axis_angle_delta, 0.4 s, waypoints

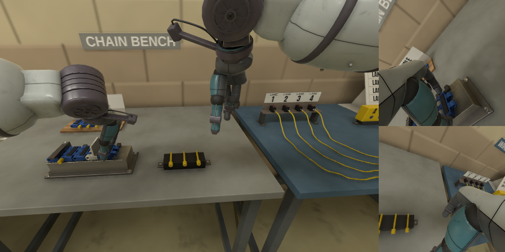R 652 -99 1056, -12 5 -99, 87 -48 -13, 57, tips 22 2 154, 22 104 155, 8 55 93. L 715 248 927, -1 28 -96, -100 -5 -1, 37, tips 21 -18 153, 21 -96 155, 9 -55 79. Base. Camera 270 -2 1250, 87 -2 -49, -3 -100 0

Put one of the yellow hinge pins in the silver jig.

right position: 1.0 1.8 -4.3; rotation: 0.11 0.23 -0.97 22.9; gripper: 3.7; thumb: 0.0 1.3 -0.1; index: 0.1 -1.7 0.0; middle: 0.0 0.0 0.0
left position: -0.3 4.2 5.3; rotation: -0.21 0.01 -0.98 10.2; gripper: 4.4; thumb: 0.0 0.5 0.0; index: 0.0 -0.5 0.0; middle: 0.0 0.0 1.2
base: 0.0 0.0 0.0
